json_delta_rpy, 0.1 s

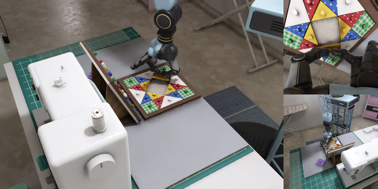R 477 184 68, 8 0 -100, 99 6 8, 5, tips 0 -17 158, 30 116 165, 0 12 161, -30 109 169. Camera 7 1019 863, 41 -60 -69, -84 -55 -2

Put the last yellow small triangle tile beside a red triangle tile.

{"arm": {"grip": 0.00}}
